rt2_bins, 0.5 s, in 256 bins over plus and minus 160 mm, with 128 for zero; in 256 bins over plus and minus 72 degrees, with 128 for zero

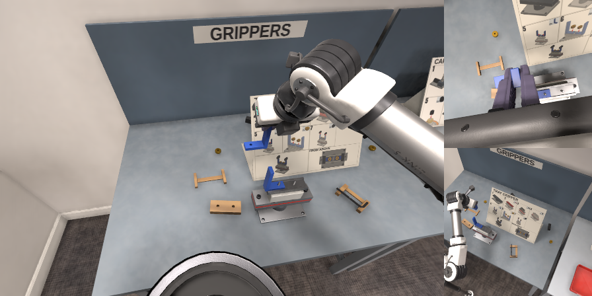R 604 -141 309, 53 5 -84, 9 -100 -1, 9. Base. Camera 249 -5 625, 67 -5 -74, -7 -100 0

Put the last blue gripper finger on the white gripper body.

0 92 65 127 128 128 128 255 128 128 128
